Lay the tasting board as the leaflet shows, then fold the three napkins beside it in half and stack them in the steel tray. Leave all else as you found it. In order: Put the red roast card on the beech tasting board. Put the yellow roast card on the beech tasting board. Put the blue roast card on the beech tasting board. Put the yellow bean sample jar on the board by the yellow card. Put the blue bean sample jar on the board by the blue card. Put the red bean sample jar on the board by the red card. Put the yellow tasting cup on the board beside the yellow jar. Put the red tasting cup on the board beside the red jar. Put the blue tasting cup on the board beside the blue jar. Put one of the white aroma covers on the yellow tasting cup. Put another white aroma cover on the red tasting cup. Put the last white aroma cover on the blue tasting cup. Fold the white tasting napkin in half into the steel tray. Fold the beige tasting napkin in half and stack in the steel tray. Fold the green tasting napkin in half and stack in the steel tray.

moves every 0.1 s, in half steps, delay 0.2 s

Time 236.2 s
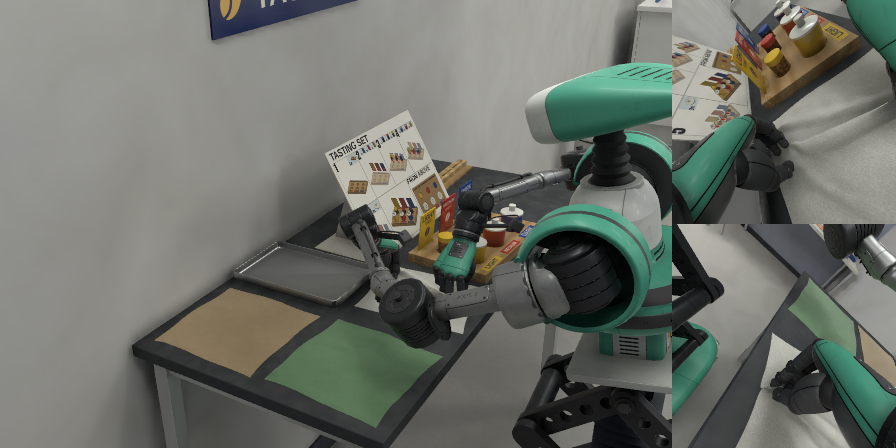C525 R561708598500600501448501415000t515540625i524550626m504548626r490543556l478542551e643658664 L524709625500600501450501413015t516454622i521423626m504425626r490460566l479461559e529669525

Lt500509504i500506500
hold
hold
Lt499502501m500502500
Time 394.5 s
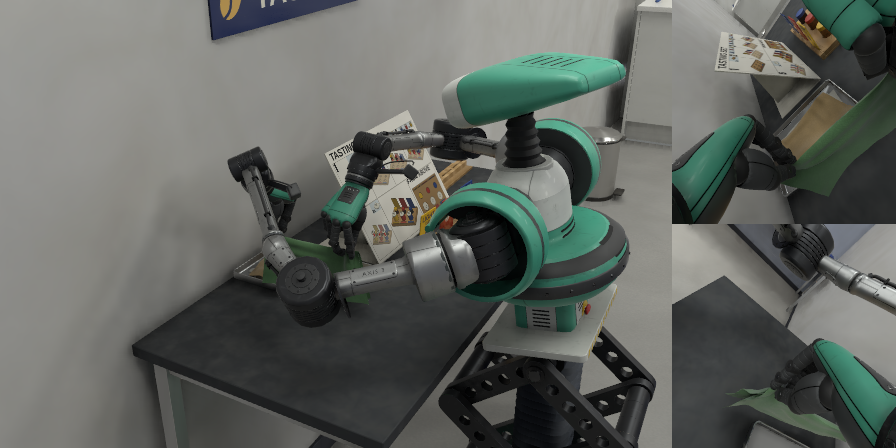C525 R502671591495600505446502416000t513542624i524549625m502549625r490543556l478542551e565641674 L464671615483598511445500417000t515461625i523451625m508450626r490458556l478458551e485654520

R499500553500502500500 L502502554
R499500553503504501500 L500500555502502504500
R497498549e531494520 L501498556503504505500
R497500545501504502500 L501496556505504504500
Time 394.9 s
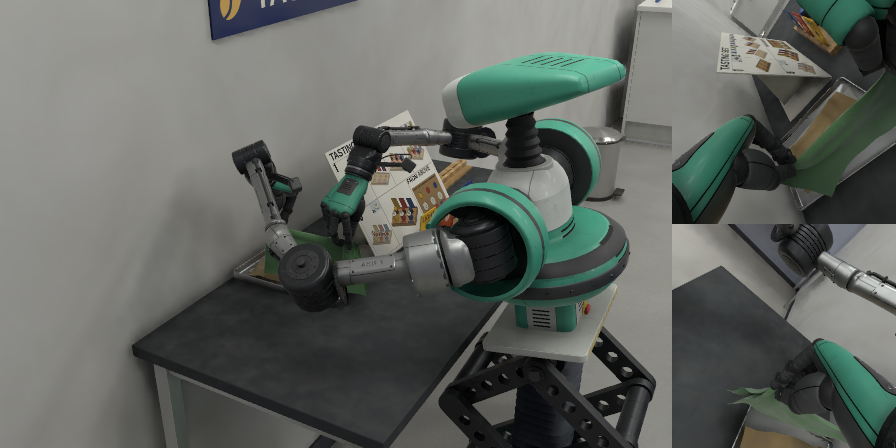C525 R501671601494600505444501417000t513542624i524549625m502549625r490543556l478542551e572642679 L464671627481597512443499418000t515461625i523451625m508450626r490458556l478458551e486653530

R495500546 L501496556505504504500
R495502546500504500500 L499500557
R495502550 L497500558502502504500
R498504551501504502500 L500502555503504505500
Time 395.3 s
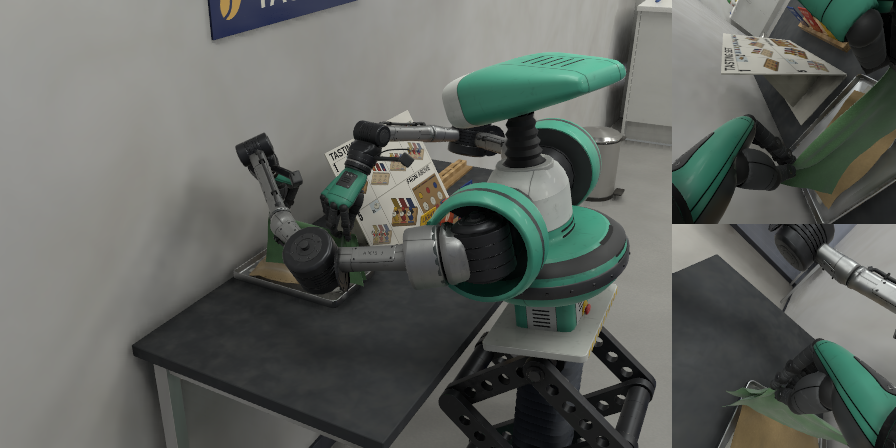C525 R500671611493600506442501418000t513542624i524549625m502549625r490543556l478542551e578641682 L464671639479597515441499420000t515461625i523451625m508450626r490458556l478458551e487650541

R500502550 L503502553503504505500
R503502548503504501500 L509504554505504504500
R505502547503506501500 L510506556506506506500
R506506549504506503500 L511508555506506506500
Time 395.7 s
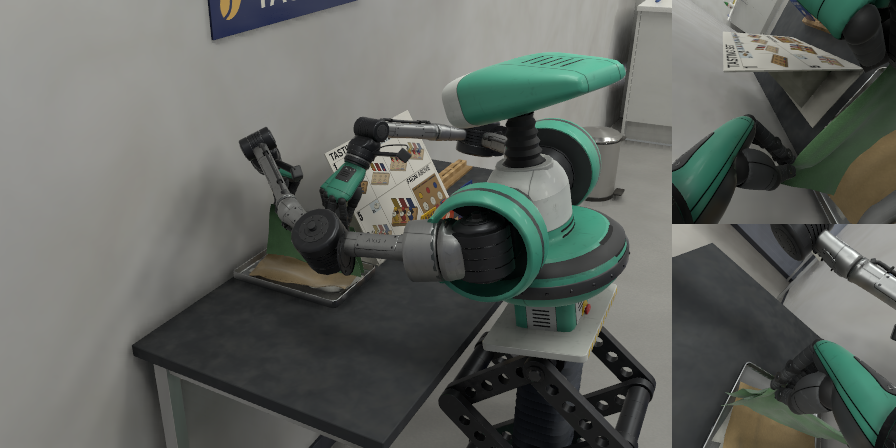C525 R500672622493600506440501420000t513542624i524549625m502549625r490543556l478542551e583643685 L464671650477596516439499421000t515461625i523451625m508450626r490458556l478458551e491647552

R505510547502506504500 L512510552505506504500
R507512546502506504500 L513510550505506504500e526474545
R507512542501506502500 L511508546504506507500e528470539
R506508533503506501500 L508506536503504505500e528476535
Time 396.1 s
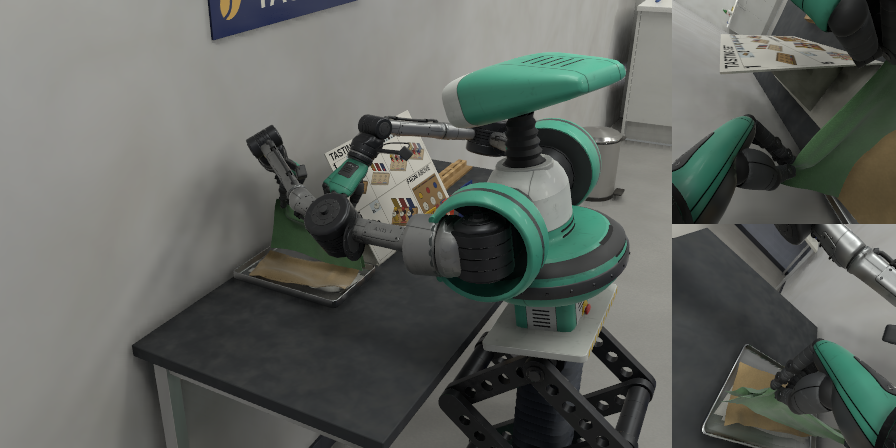C525 R501673632491599508437501423000t513542624i524549625m502549625r490543556l478542551e590643687 L466674662475595521435500424000t515461625i523451625m508450626r490458556l478458551e497644562

R503506523 L506506524504502503500e518484525
R501502511 L501502511e507492510
Le501498502
L500500500
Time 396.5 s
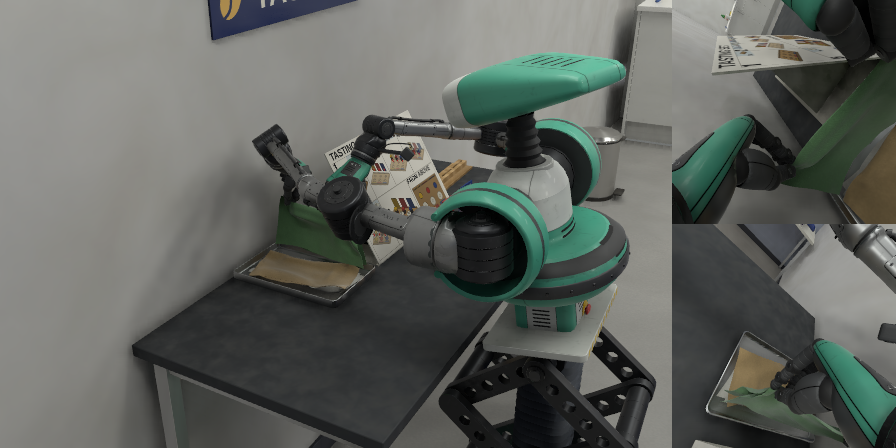C525 R502675639491599510434502425000t513542624i524549625m502549625r490543556l478542551e594644688 L467675669473593523433499425000t515461625i523451625m508450626r490458556l478458551e502639570

hold
hold
hold
hold
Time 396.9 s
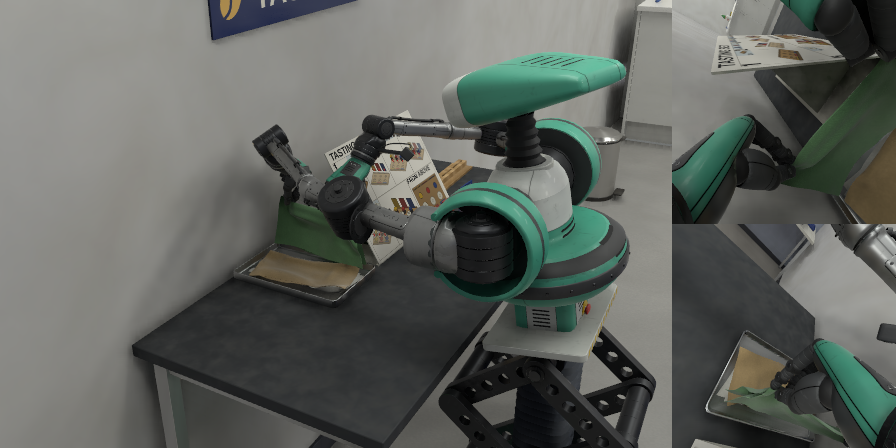C525 R502675639491599510434502425000t513542624i524549625m502549625r490543556l478542551e595644688 L467675669473593524433499425000t515461625i523451625m508450626r490458556l478458551e502638570

hold
hold
L500498500
hold
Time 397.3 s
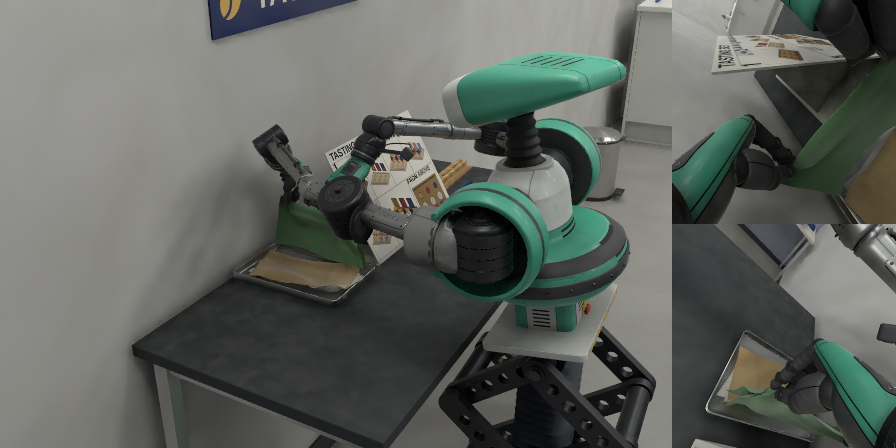C525 R502675638491599510434502425000t513542624i524549625m502549625r490543556l478542551e595644688 L467675669473593524433499425000t515461625i523451625m508450626r490458556l478458551e502638570

hold
hold
R498504496 L498506496
R497512495500498500500 L494512494
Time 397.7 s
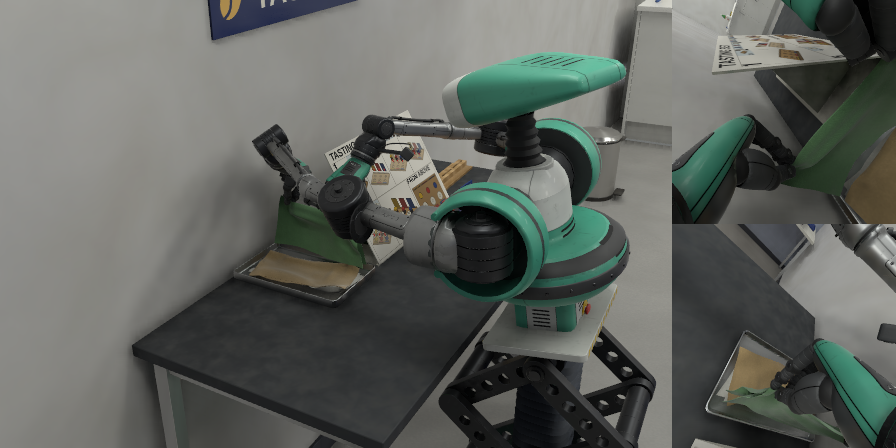C525 R502675638491599510434502425000t513542624i524549625m502549625r490543556l478542551e595644688 L467675669473593524433499425000t515461625i523451625m508450626r490458556l478458551e502638570

R497516490500496500500 L489520488500496500500e483510482
R496518488498492501500 L489520483500494500500e476510472
R495518487498490501500 L488520477499492498500e473512467
R492516486500488500500 L487516475499490498500
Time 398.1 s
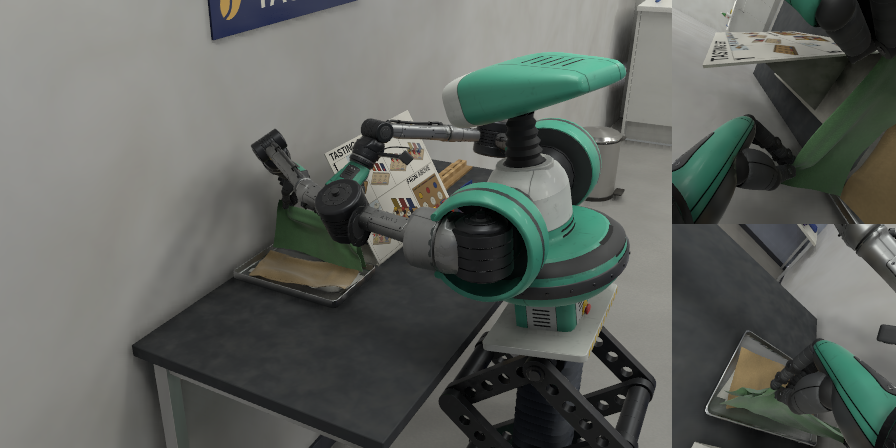C525 R501678637491599510436502423000t513542624i524549625m502549625r490543556l478542551e594644688 L466678668472593523435499424000t515461625i523451625m508450626r490458556l478458551e501639569

R491516484502488499500 L484514475499488498500
R491514484502490499500 L484510475499490498500
R491514484502492499500e481498494 L484512475499492498500
R490514485503494496500 L487514475501494497500
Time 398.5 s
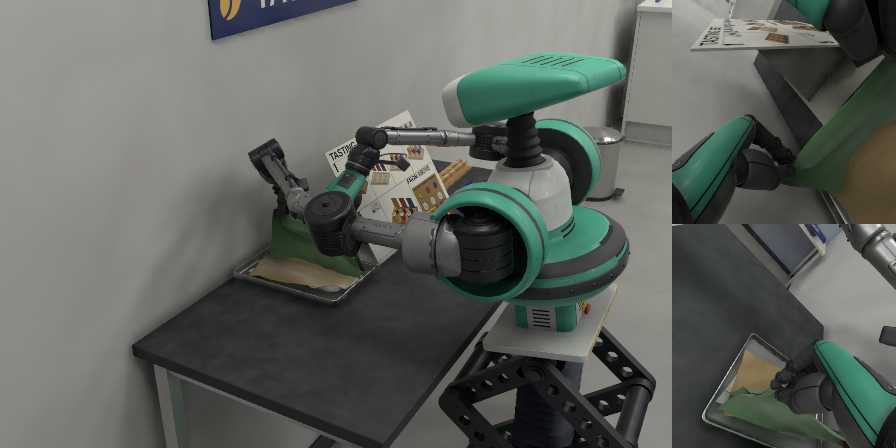C525 R499681634490599509442502418000t513542624i524549625m502549625r490543556l478542551e591646687 L463681662472594520441500420000t515461625i523451625m508450626r490458556l478458551e496642561

R488514486503496496500 L485516476503496496500
R490516485503498496500 L485518476504496495500
R489518483503498496500 L487520475504496495500
R491518482503498496500 L487518475504496495500
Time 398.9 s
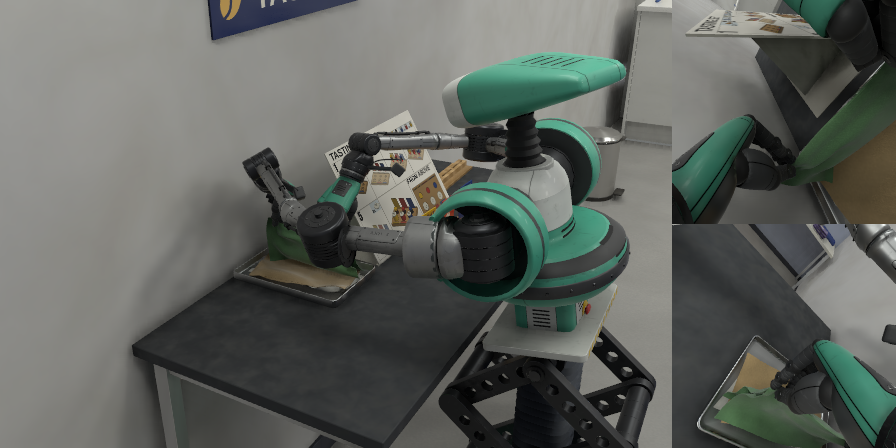C525 R497685631492599510446504416000t513542624i524549625m502549625r490543556l478542551e587647685 L460684657473594520444501417000t515461625i523451625m508450626r490458556l478458551e492645555

R491516482504496495500 L487518475504496495500
R490516485 L485516476505496497500
R492514489504498498500 L487516480504498498500
R495512491501498497500 L489514483501498497500
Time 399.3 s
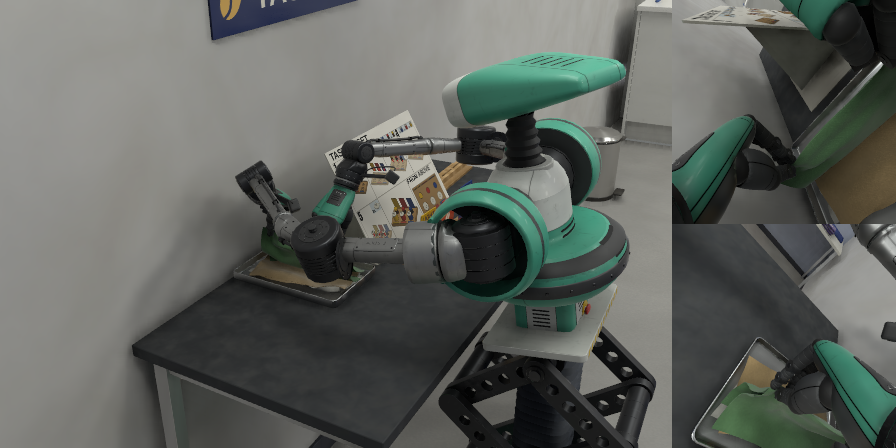C525 R495688628495599513448508415000t513542624i524549625m502549625r490543556l478542551e582648683 L457688652475594522447506416000t515461625i523451625m508450626r490458556l478458551e490649549

R498506496502498499500 L495508491
hold
hold
hold
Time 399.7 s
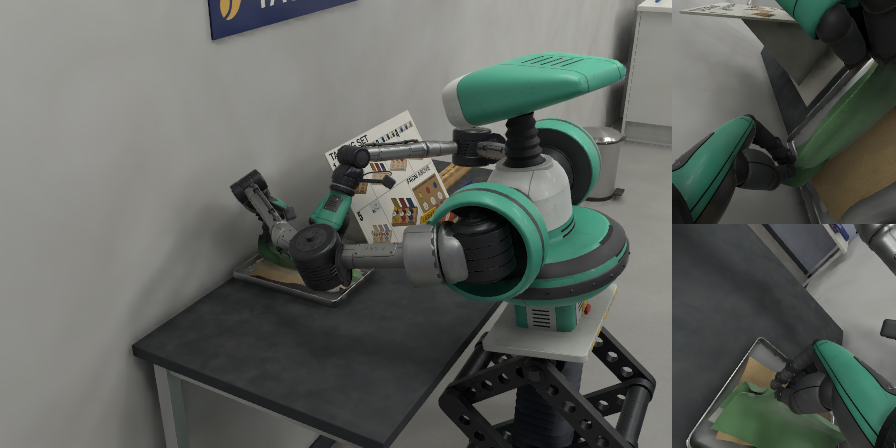C525 R494691627496599514449510415000t513542624i524549625m502549625r490543556l478542551e579648682 L455691650476594523448508415000t515461625i523451625m508450626r490458556l478458551e489652546

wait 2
R496504493501500497500 L497504495504500498500
R491510484503500496500 L494508489505500497500
R490514481507500496500 L491514482507500496500
R490514481507500496500 L491518482507500496500
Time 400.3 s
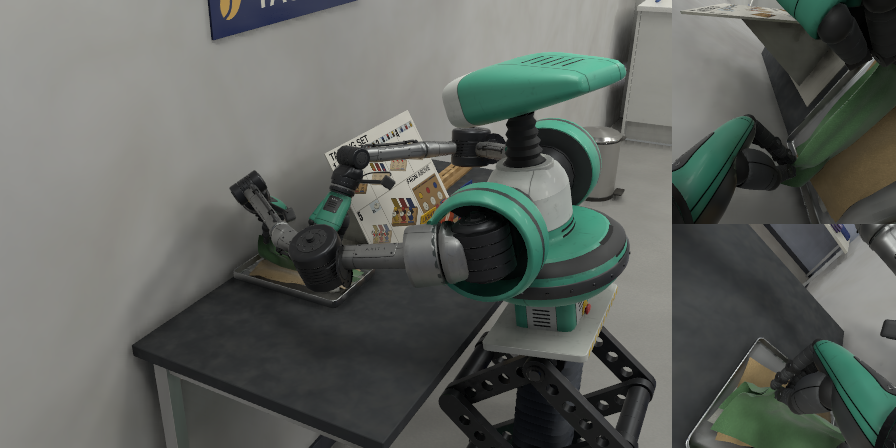C525 R494691626497599514449511415000t513542624i524549625m502549625r490543556l478542551e579648682 L455692649477594524448509415000t515461625i523451625m508450626r490458556l478458551e489652546

R490516481507500496500 L489522479507500496500
R491518480507500496500 L490520481507500496500
R491518480507500496500 L491522480507500496500
R490518481507500496500 L491520480507500496500
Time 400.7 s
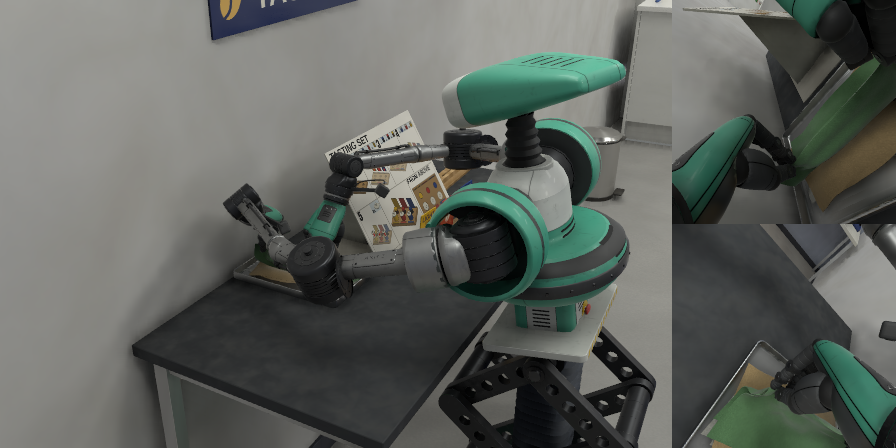C525 R491695622500598519450517415000t513542624i524549625m502549625r490543556l478542551e573649679 L452695645480594529448515416000t515461625i523451625m508450626r490458556l478458551e489656542

R490518481507500496500 L491520480507500496500
R490518481507500496500 L490520481507500496500
R490520481507500496500 L491520482507500496500
R489520483507502496500 L489520483506500494500
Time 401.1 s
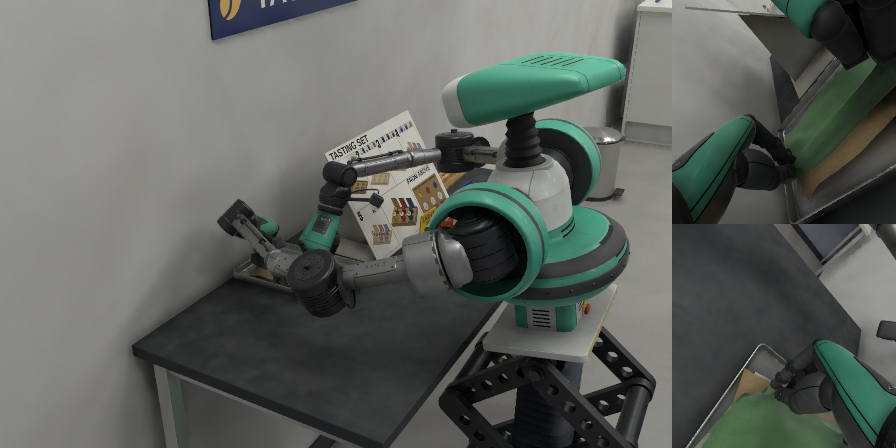C525 R489699618503597524450522416000t513542624i524549625m502549625r490543556l478542551e568649675 L451700641482592534449520417000t515461625i523451625m508450626r490458556l478458551e489660537

R490516485507502496500 L490520485506500494500
R492514489505500497500 L492518489505502497500
R495508491
L499502498
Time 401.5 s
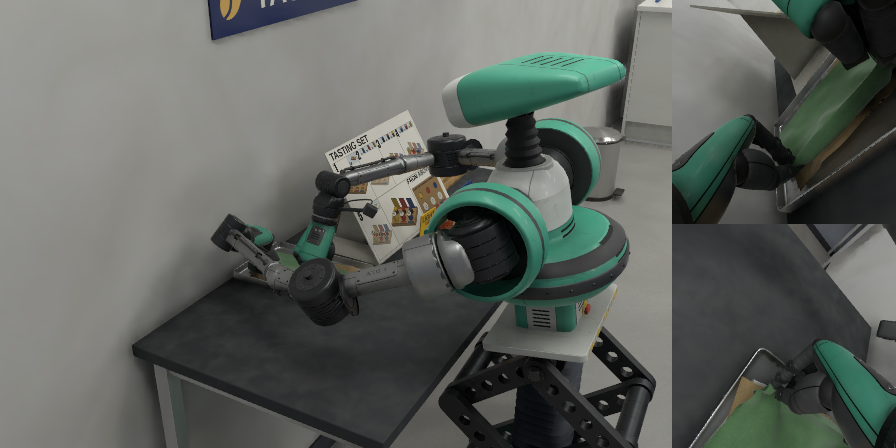C525 R487703615506596529450528418000t513542624i524549625m502549625r490543556l478542551e563650671 L449704639485591538449526418000t515461625i523451625m508450626r490458556l478458551e490663535

hold
hold
Rt504519492i497492496m503491495r500500501l500500501 Lt502477491i498510496m497509495
Rt503507497i499501499m504500498r500499502 L500498500t501490495i500501499m498500497r500502502l500500502
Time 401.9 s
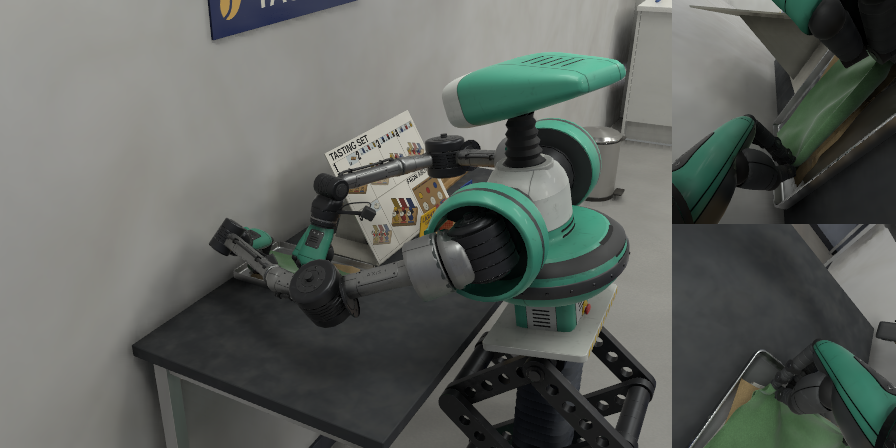C525 R487703614506595529451529418000t513542624i524549625m502549625r490543556l478542551e562650670 L448705638485591539449527418000t515461625i523451625m508450626r490458556l478458551e490664535

Rt502492500i500511501m504511500r500498505l501498505 Lt500504498i501489501m500489499r500502507l501503505
R500498500t502487500i500513500m503514500r500497508l501497508 Lt500509499i501485501m500486500r500502509l501503507
Rt500484500i499512499m502513500r500498507 Lt500512500i500483501m500486501l501502506
Rt500491500i500507499m501507500 Lt500508500i500492499m499493500r500499503
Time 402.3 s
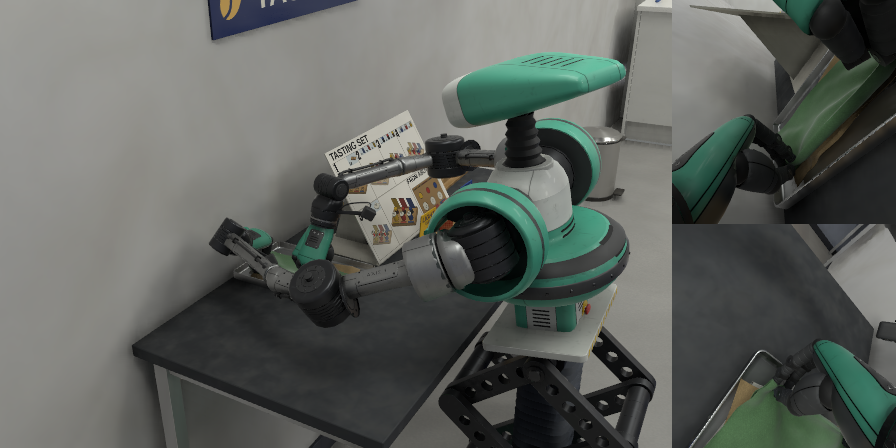C525 R487703614506595529451529418000t515541624i524556626m505555625r490542559l478540554e562650670 L448705638485591539449526418001t515461624i524446626m507445624r490460560l478460554e490664535

Ri500503500m500502500r500500502 Lt500503500i500498499r500500502
Rt500500501 Li500502499m500501500l500500501
Rr500500501
Ri500499500m500499500 L500498500
hold
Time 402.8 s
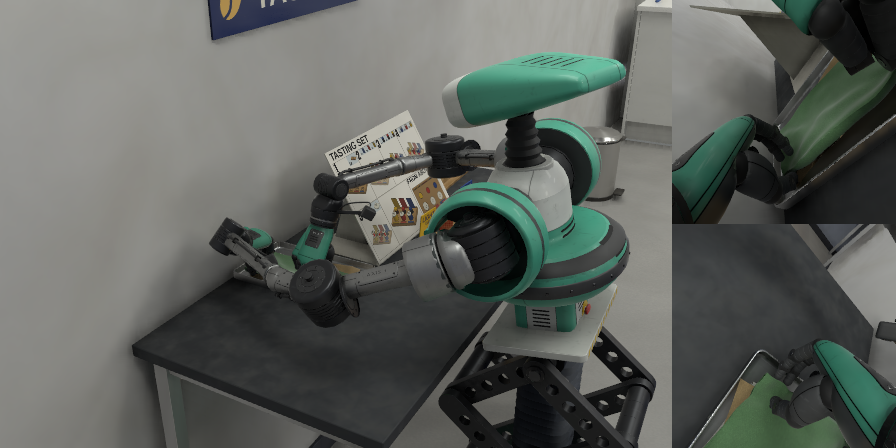C525 R487703614506595529451529418022t515528624i524565625m506565625r490540565l479539559e562650670 L448705638485591539449527418021t515471624i524435625m506435625r490460566l479461559e490664535

R502498499 L500496500
hold
R500498500 L500498500
Re498492501
Le496494497
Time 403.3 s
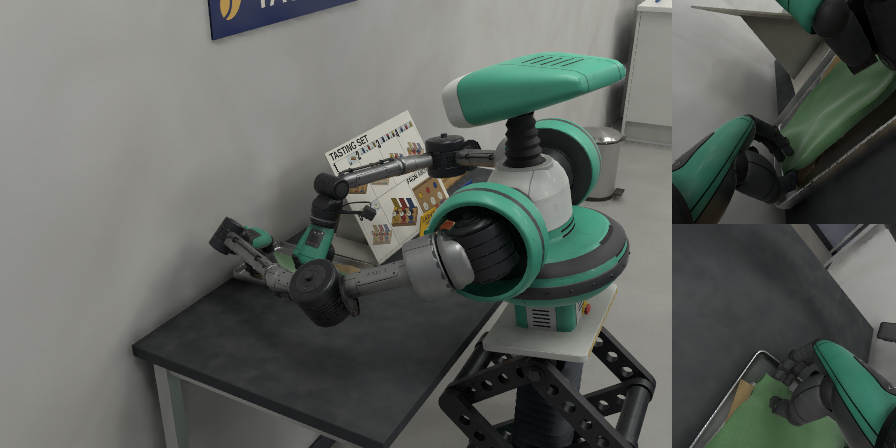C525 R487703614506595529451529418020t515529625i524564625m506564625r490540566l479539559e562650670 L448704638485591539449527418020t515471624i524436625m507436625r490460566l478461560e490664535

hold
L500498500
hold
hold
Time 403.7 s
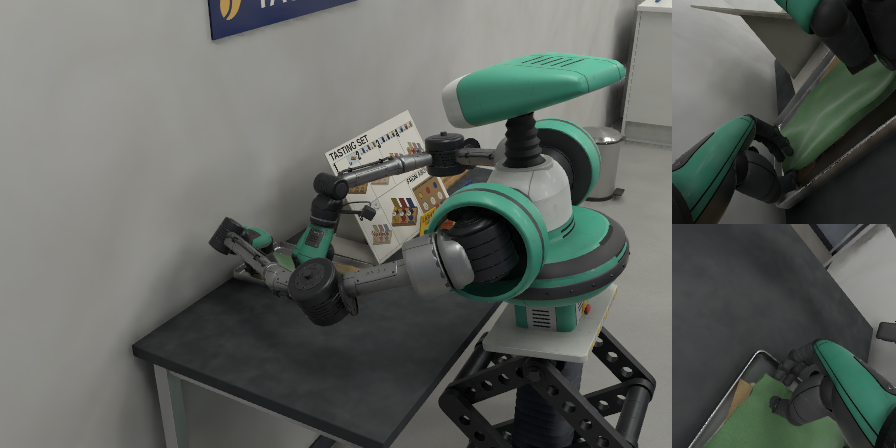C525 R487703614506595529451529418020t515529625i524564625m506564625r490540566l479539559e562649670 L448704638485591539449526418020t515471624i524436625m507436625r490460566l478461560e490663535

hold
R500500500
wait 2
R497496495 L497494495
R494490489 L495488487
R491480482498500501500 L491480480498498501500
R489474476495500503500 L489476476495498503500
R490470473492500506500 L489472472493500504500
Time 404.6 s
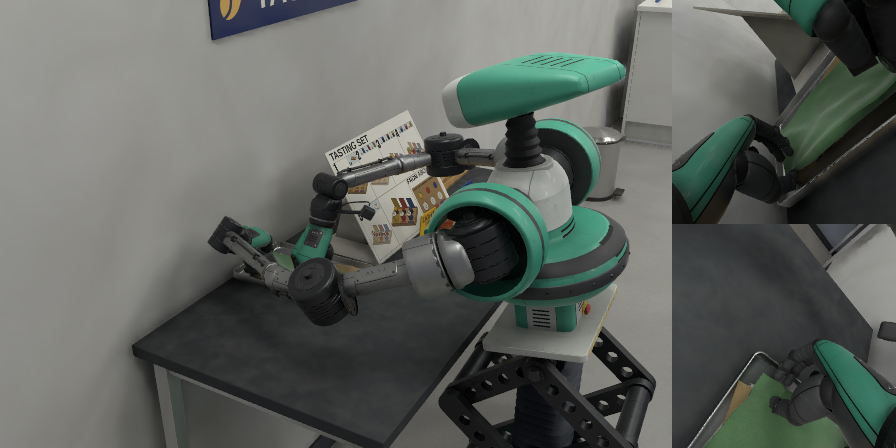C525 R486702613506595529451529418020t515529625i524564625m506564625r490540566l479539559e561649669 L447703637485591539449526418020t515471624i524436625m507436625r490460566l478461560e489663534

R493472474490500507500 L492470472491500505500
R495474473491498505500 L494470472489500506500
R496474471491498505500 L496472472491500505500
R496474471492500506500 L497474470490500503500
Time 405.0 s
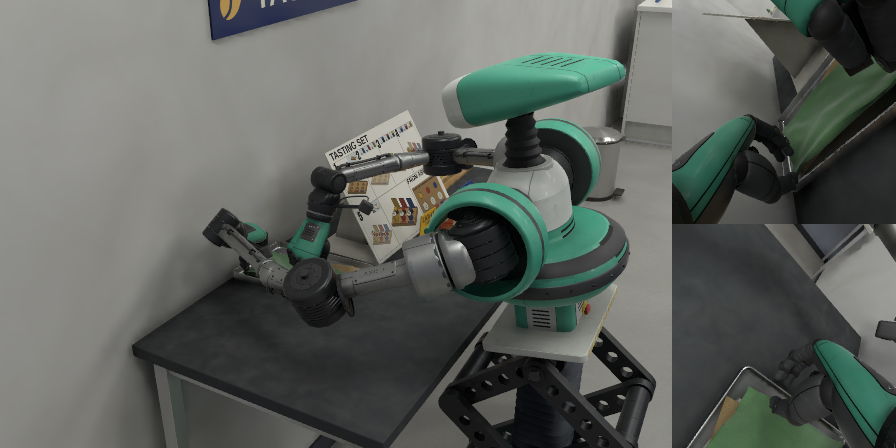C525 R484697608503597525450523417020t515529625i524564625m506564625r490540566l479539559e559648668 L445698631483592534449521417020t515471624i524436625m507436625r490460566l478461560e488660529

R498476467492500506500 L499474469490500503500
R498474467491500505500 L500472470490500503500
R499474469491500505500 L497472470490500503500
R500480475493500504500 L497476477493500504500
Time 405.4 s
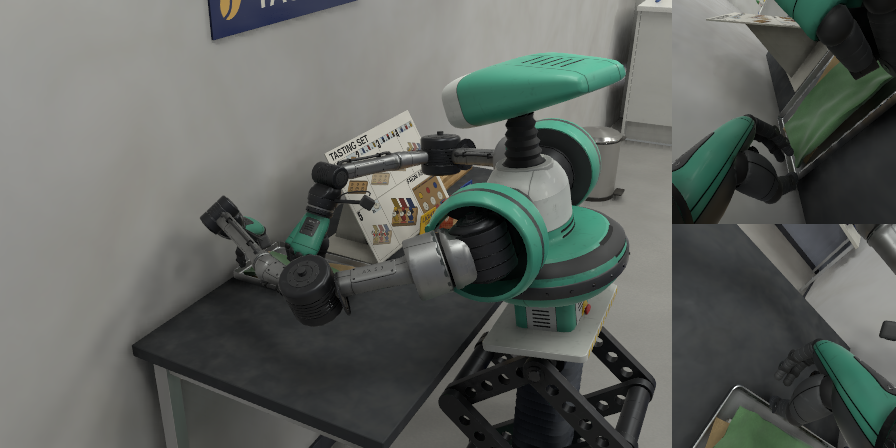C525 R483692601499598519449516415020t515529625i524564625m506564625r490540566l479539559e558648667 L444692625480594528448514416020t515471624i524436625m507436625r490460566l478461560e486656525

R500486484495500503500 L496484484495500503500
R501492493 L498492492
hold
hold
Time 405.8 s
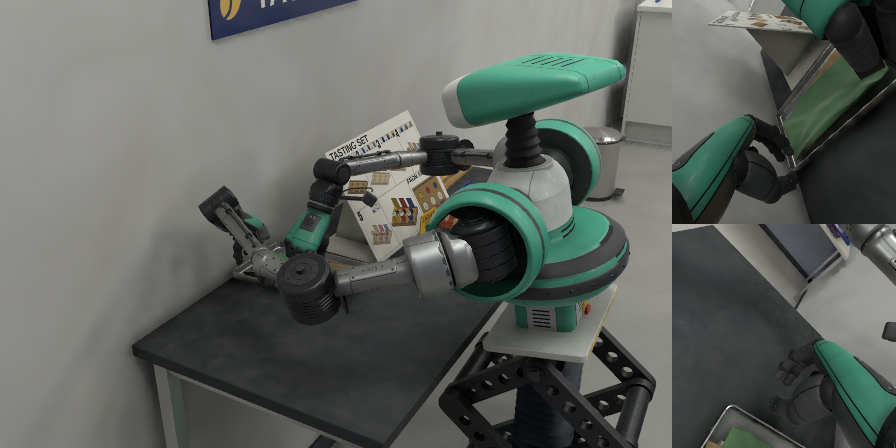C525 R483688596496599514449510414020t515529625i524564625m506564625r490540566l479539559e557648666 L444688620477595523448508415020t515471624i524436625m507436625r490460566l478461560e485654522

hold
R504496495t500495499i500506500m500506500 L504494495t500506500i500493500m500493500
R510492490t500489499i500511500m500511500 L509490488t500512500i500488500m500488500
R520486482t500484500i500516500m500516500e503488505 L515484476497500499500t500516500i500483500m500483500e499490469
R530482475499500503500t500482500i500517500m500517500 L522480465t500518500i500482500m500482500e499488460
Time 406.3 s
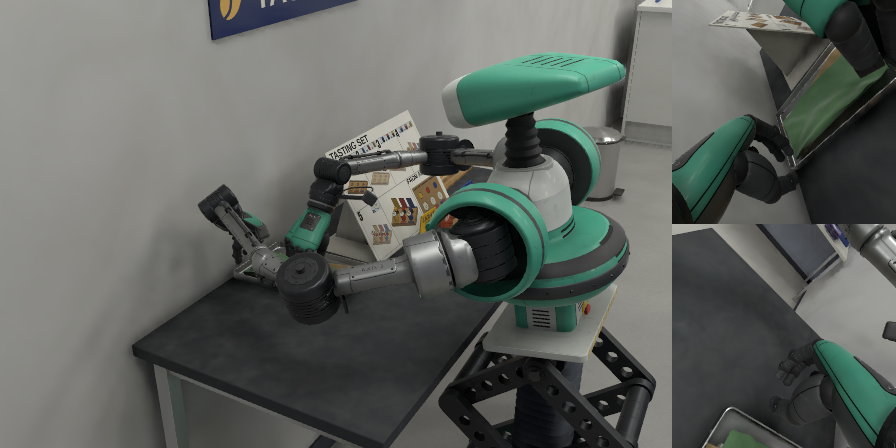C525 R483687595496599513449510414022t515528625i524565625m506565625r490540566l479539559e557648666 L444687619477595523448508415022t515472624i524435625m507435625r490460566l478461560e485653521

R538476470t500482500i500518500m500518500 L527474454497500499500t500518500i500482500m500482500
R545472465499498503500t500482500i500517500m500518500 L531470444497500499500t500518500i500484500m500482500
R547466461496498502500t500482499i500516500m500518500 L534466441495498498500t500517500i500484500m500483500
R548464458496498502500t500485499i500515499m500515500 L535464443t500514499i500487499m500486500
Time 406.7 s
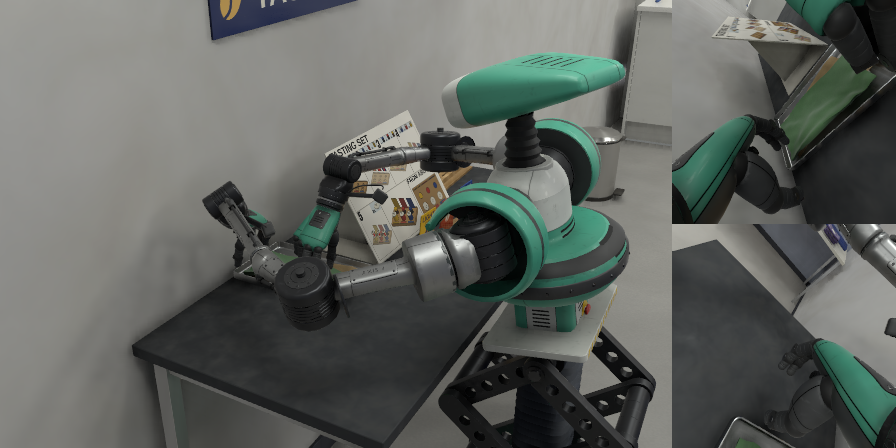C525 R488684591495599513449509415062t515508624i524586625m506585625r490540566l479539559e558645667 L448683612477595521448507415064t515492624i524413625m507413625r490460566l478461560e485652513

R546466459 L538466443496500497500
R545470457499498503500 L539468442495500498500
R544468456 L539466441
R546466455496498502500e491478491 L538464443495498498500i500499500e518476445
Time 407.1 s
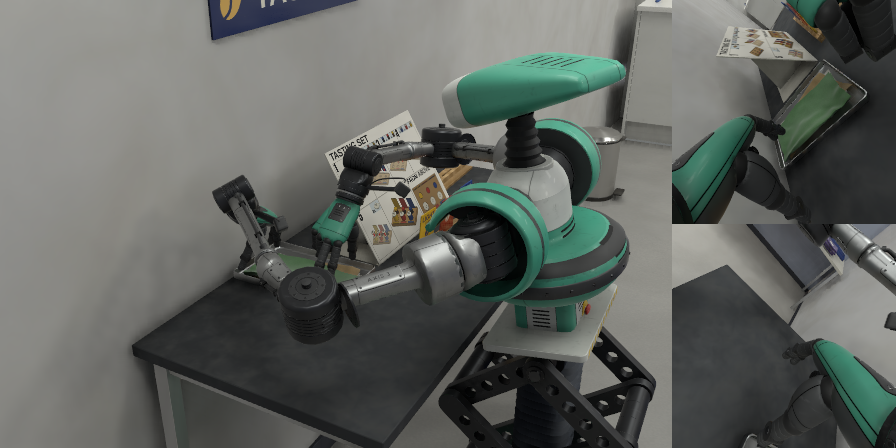C525 R498677582493599511450506414096t515489623i524605624m506605625r490540566l479539559e558643667 L455676600478596519449505414096t515511623i524395625m507395626r490460566l478461560e487649500

R548464458 L538464443
R548464463496498502500 L539464445496500497500
R547464461 L539468445495500498500
R544468463499500503500 L537468446
